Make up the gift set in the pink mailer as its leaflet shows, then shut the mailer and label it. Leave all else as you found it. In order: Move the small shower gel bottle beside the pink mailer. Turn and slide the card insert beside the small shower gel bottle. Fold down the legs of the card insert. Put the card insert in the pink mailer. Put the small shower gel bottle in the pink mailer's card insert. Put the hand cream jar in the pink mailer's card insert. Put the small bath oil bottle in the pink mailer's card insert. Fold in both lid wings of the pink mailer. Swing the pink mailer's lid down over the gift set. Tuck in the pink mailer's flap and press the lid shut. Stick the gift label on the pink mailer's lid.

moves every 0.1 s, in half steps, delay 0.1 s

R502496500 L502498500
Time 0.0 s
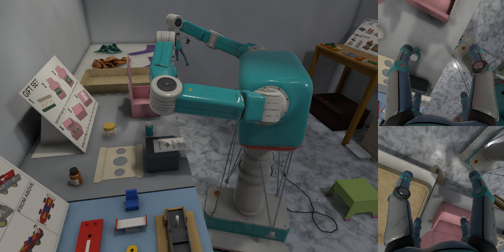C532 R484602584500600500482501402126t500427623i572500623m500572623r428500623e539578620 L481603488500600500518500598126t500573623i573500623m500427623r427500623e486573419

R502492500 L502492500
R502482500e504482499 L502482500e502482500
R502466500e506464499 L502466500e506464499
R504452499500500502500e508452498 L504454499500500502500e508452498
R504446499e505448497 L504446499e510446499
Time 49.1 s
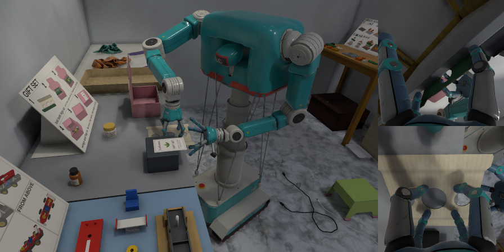C532 R488642472500600500582500442065t500460623i540500623m500539623r461500623e462573538 L504650475401500483517500401126t500572623i596500608m500428623r404500609e624628498

R502512501
R502512501
R500518502
R500522502
R500522502m500502501r499500500
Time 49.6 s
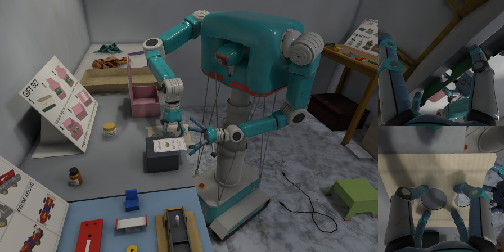C532 R488643472500600499582499442065t500460623i540500623m500539622r461500623e462574538 L504650475401500483517500401126t500572623i596500608m500428623r404500609e624628498

hold
hold
R500524502r499500501 L498496499
R500526502i499500501 L495494497
R500528502m500503502 L493494496
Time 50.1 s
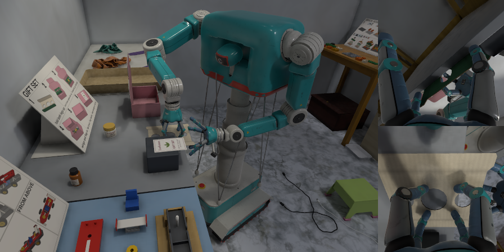C532 R488643472501600499582499442065t500460623i540500622m500539622r461500622e462574538 L503650475401500483517500401126t500572623i596500608m500428623r404500609e624628498

R500530502 L495492495
Rr499500502 L497492497
Ri499500502 L500490498
Rm500504503r498500502 L500490498
L500492498
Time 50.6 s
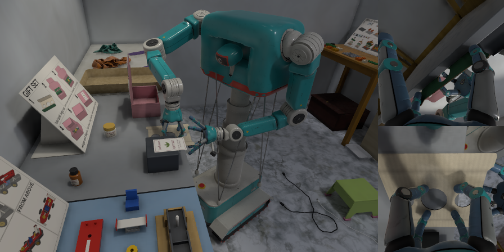C532 R488643472501600499582499443065t500460623i540500623m500539622r461500623e462574538 L503648475401500483517500401126t500572623i596500608m500428623r404500609e624628498

L498492499
L498490499
Rm500505502 L500500498
R500530502503502503500
hold
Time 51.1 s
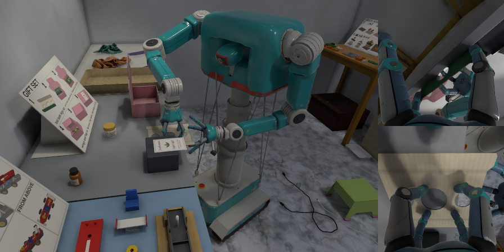C532 R488643472501600499582498443065t500460623i540500623m500539623r461500623e462574538 L503648475401500483517500401126t500573623i596500608m500428623r404500609e624628498

Rm500506502r497500502
Lt500501500
Ri498500502
Rm500507502 L497498497
Ri498500501 L496496493494500500500
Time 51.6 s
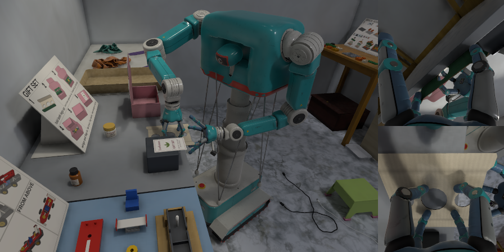C532 R488643472501600499582499442065t500460623i540500623m500538623r461500623e462574538 L503648475401500483517500401126t500574623i596500608m500428623r404500609e624628498

Rr496500501 L496494491487500497500t500499500
L496488491481500497500
Rm500508502 L496482493479500497500
L497478497479500499500
L496478501479500499500t500502499
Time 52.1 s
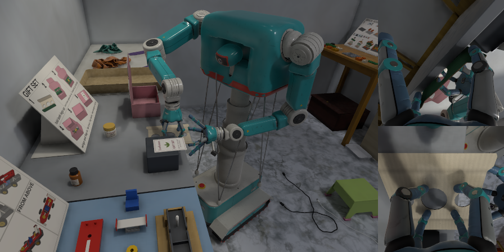C532 R488643471501600499581499442064t500460623i540500623m500538623r461500623e462574538 L503647473402500482518488402126t500572623i596500608m500428623r404500609e624628498

Rm500509502 L495486505
L496492507495502497500
Rr495500501 L498494507508502498500
L497490505519500501500t500496502
Rm500510501 L497486505523500502500
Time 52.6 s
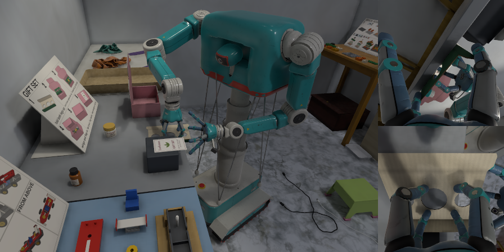C532 R488643471501600499581499442064t500460623i540500623m500538623r461500623e462574538 L503645474402500482518486403126t500576621i596500608m500427623r404500609e625628498

L497480505524502504500t500495503
L495476503524502506500t500494503m500500501
Rm500510501 L495472503526502506500
Ri497500502m500510501 Lt500493502
R501532506r495500501 L495476505t500493502m500503501
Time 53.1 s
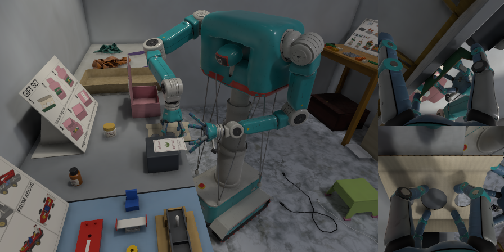C532 R488643471501600501581500442066t500460623i540500622m500540623r461500623e463574537 L503644474402501482518497402126t500574623i596500608m500424622r404500609e626628497

R501532506 L499482504510500506500t500494502m500504501
R501530506 L505488505507500504500
Rr495500501 L509492504m500504502
Ri497500502 L509498504506502500500t500496502m500506503
R500528506 Lm500508504
